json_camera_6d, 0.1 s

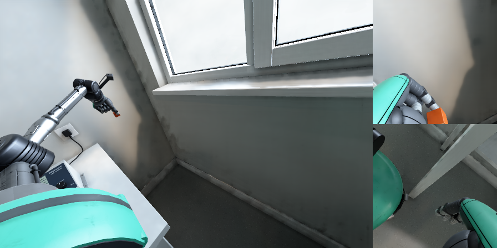R 294 689 -113, 3 96 29, 74 -22 64, 96, tips 15 -12 123, 21 106 124, 4 106 125, -13 107 122, -28 104 102. L -391 -65 718, 37 64 67, 72 26 -65, 11, tips 15 -29 124, 15 -65 125, 7 -45 63, -10 -43 56, -22 -42 51. Base. Head 48 15. Camera 1115, -28 -83 -48
{"right": {"position": [0.294, 0.689, -0.113], "rotation": [-0.672, -0.195, 0.714, 0.739, -0.218, 0.637], "gripper": 0.096, "thumb": [0.015, -0.012, 0.123], "index": [0.021, 0.106, 0.124], "middle": [0.004, 0.106, 0.125], "ring": [-0.013, 0.107, 0.122], "little": [-0.028, 0.104, 0.102]}, "left": {"position": [-0.391, -0.065, 0.718], "rotation": [0.589, -0.723, 0.361, 0.718, 0.262, -0.645], "gripper": 0.011, "thumb": [0.015, -0.029, 0.124], "index": [0.015, -0.065, 0.125], "middle": [0.007, -0.045, 0.063], "ring": [-0.010, -0.043, 0.056], "little": [-0.022, -0.042, 0.051]}, "base": [0.000, 0.000, 0.000], "head": [0.836, 0.261]}

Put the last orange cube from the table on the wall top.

{"right": {"position": [0.294, 0.689, -0.114], "rotation": [-0.673, -0.195, 0.714, 0.739, -0.218, 0.637], "gripper": 0.096, "thumb": [0.015, -0.012, 0.123], "index": [0.021, 0.106, 0.124], "middle": [0.004, 0.106, 0.125], "ring": [-0.013, 0.107, 0.122], "little": [-0.028, 0.104, 0.102]}, "left": {"position": [-0.391, -0.065, 0.718], "rotation": [0.589, -0.723, 0.361, 0.718, 0.262, -0.645], "gripper": 0.000, "thumb": [0.016, -0.041, 0.121], "index": [0.017, -0.053, 0.122], "middle": [0.007, -0.044, 0.063], "ring": [-0.010, -0.043, 0.056], "little": [-0.021, -0.041, 0.052]}, "base": [-0.003, -0.003, -0.001], "head": [0.835, 0.264]}
